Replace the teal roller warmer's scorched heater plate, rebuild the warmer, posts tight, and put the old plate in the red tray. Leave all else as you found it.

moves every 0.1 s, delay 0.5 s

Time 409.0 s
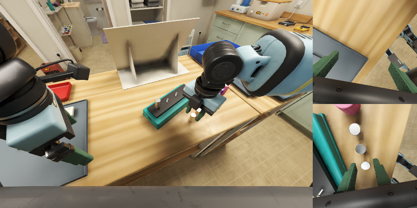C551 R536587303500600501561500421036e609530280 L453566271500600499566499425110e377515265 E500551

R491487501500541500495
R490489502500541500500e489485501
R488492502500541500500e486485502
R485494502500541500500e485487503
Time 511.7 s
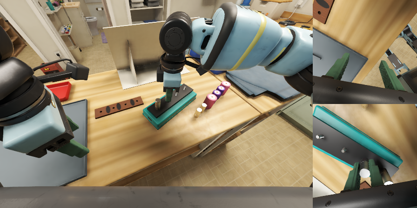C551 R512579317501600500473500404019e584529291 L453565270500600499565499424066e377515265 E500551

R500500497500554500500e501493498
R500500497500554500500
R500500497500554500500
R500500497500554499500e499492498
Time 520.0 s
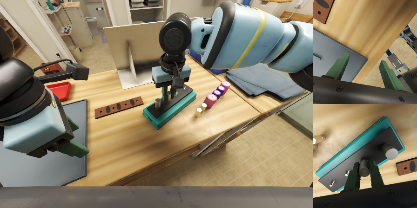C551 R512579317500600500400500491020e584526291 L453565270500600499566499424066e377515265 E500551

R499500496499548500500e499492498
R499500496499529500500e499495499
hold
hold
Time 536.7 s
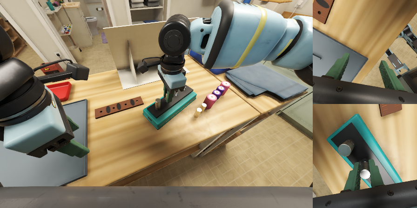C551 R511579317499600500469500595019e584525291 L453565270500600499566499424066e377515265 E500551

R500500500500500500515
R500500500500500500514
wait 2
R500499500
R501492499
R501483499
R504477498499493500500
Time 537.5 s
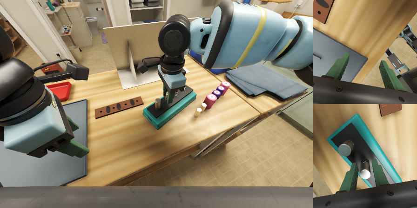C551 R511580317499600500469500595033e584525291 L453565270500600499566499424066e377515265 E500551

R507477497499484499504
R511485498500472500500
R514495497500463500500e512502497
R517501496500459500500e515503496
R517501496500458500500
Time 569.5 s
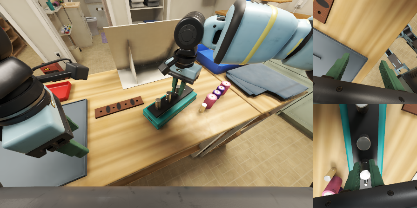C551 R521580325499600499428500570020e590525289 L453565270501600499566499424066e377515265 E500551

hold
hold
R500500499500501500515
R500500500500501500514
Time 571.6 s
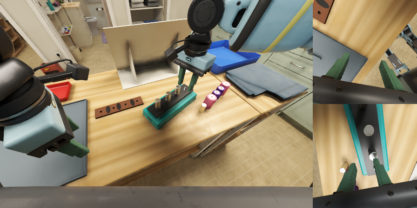C551 R528570323499600500429500570037e595521285 L453565270500600499566499424066e377515265 E500551

R514499495500459500507
R514500495500460500500
R513500495500460500500
R513501495500459499500e511504494
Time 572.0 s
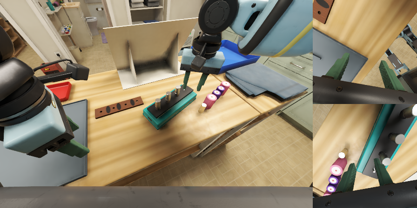C551 R534570320500600499401500517040e601523284 L453565270500600499566499424066e377515265 E500551

R512502495500459499500e510503494
R511504495500460500500e510505494
R509507496500460500500e510510495
R508508497500459500504e508509496
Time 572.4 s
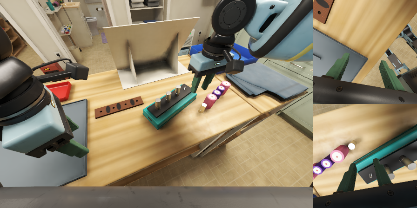C551 R540569318500600499409500458037e606526281 L453565270501600499566499424066e377515265 E500551

R506511497500459500500e506508497
R504512498500460500500e505509498
R504514499500460500497e504509499
R504514499500459500500
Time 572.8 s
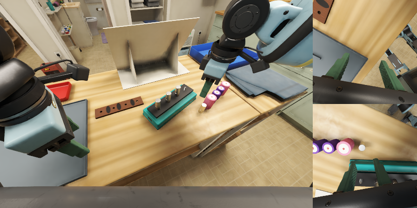C551 R545571316501600500449500414037e611528278 L453565270500600499566499424066e377515265 E500551

R503513498500462500500
R502511499500466500500
R502508499500478500500
R501504499500491500500
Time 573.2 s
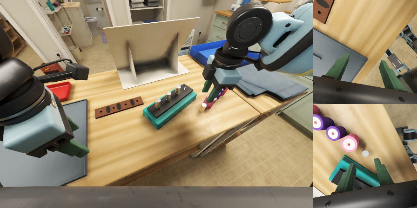C551 R548575315500600500507500400041e614532277 L453565270500600499566499424066e377515265 E500551

hold
hold
R499509500500500500495
R499519500
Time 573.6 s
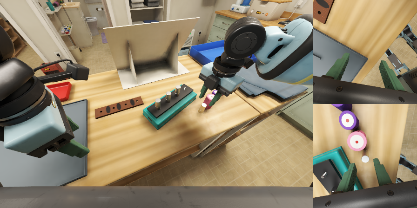C551 R550580315500600500559500419038e616537276 L453565270500600499566499424066e377515265 E500551

R500524500e502507499
R501522500
R501518500
R500515500500500500482
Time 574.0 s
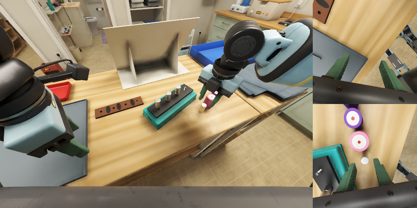C551 R550582314500600500565500424038e616537276 L453565270500600499566499424066e377515265 E500551

R500509500
hold
hold
R500502500500500500494
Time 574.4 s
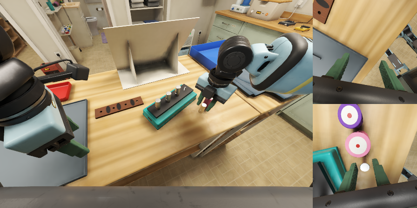C551 R550590314500600500565500424033e616540276 L453565270500600499566499424066e377515265 E500551

R500496500
R500487500
R499472501500497500500
R498462502500492500500
R497459504500481500500
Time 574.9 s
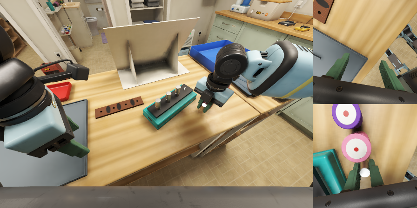C551 R550594315500600501565500424019e617542276 L453565270500600499566499424066e377515266 E500551

R496460506500471500500e491481506
R492466510500465500500e486483508
R487473515500462500500e482487511
R483482521500461500500
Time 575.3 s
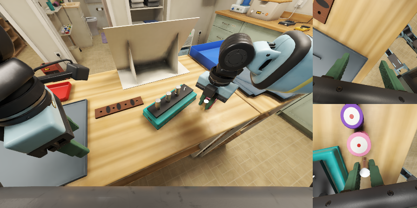C551 R550586315500600501568500427019e616540276 L453565270500600499566499424066e377515265 E500551

R479490526500461500500
R476496529500462500500
R476498530501464500500
R480499523501471500500e473498512
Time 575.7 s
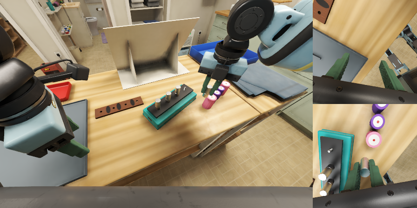C551 R547570318500600501593500462019e612533278 L453565270500600499566499424066e377515266 E500551

R486500515501480500500e482497507
R493500507501490500500
hold
hold
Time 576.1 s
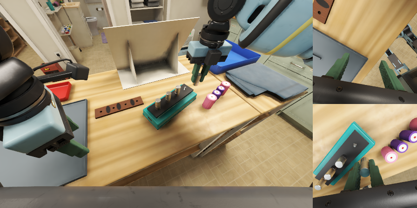C551 R537566330500600500598501518019e600531285 L453565270500600499566499424066e377515265 E500551

hold
R500506500
R500511500
R501516500
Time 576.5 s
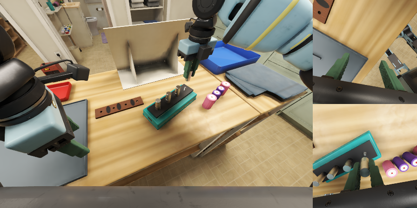C551 R532566335500600500591500542019e592530289 L453565270500600499566499424066e377515266 E500551

R501518500
R501516500
R500510500
R500505500
hold
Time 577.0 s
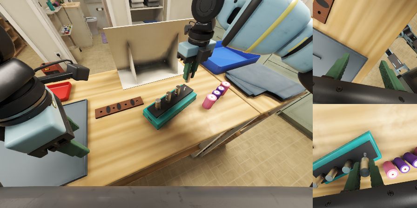C551 R532568335500600500591500542019e592532289 L453565270500600499566499424066e377515266 E500551

hold
hold
R499501500
R499503499
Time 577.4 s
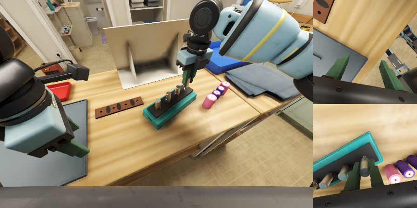C551 R533574335500600500591500542019e593535289 L453565270500600499566499424066e377515265 E500551

R500505499
R500506499
R500507499
R500507500
R500506500
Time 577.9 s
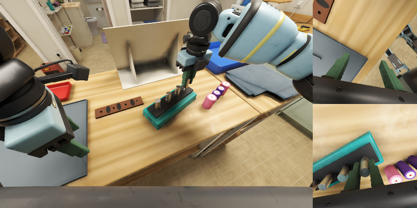C551 R532576335500600501591500542019e593536289 L453565270500600499566499424066e377515265 E500551

R500505499
hold
hold
R500500500
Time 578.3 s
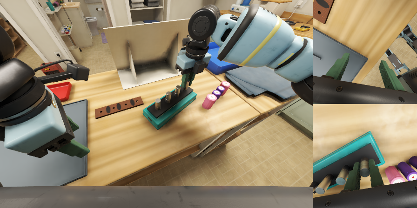C551 R532578335500600501591500542019e594537289 L453565270500600499566499424066e377515265 E500551

hold
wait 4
R500500499500521500500
R500500499500543500500
R500500499500553500500e500498500
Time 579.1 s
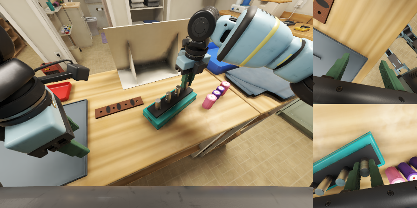C551 R532578335500600501591500542019e594537290 L453565270500600499566499424066e377515266 E500551

R500500499500554500500
R500500499500554501500
R500500499500553500500e500499500
R499500499500553500500
R499500499500554500500e501498499
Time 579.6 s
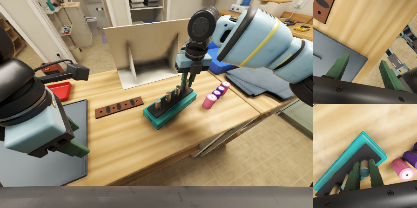C551 R533578335500600501600500503019e594538289 L453565270500600499566499424066e377515265 E500551

R499500500500554500500
R500500500500553500500e501497499
R500500500500553500500
R499500500500554500500
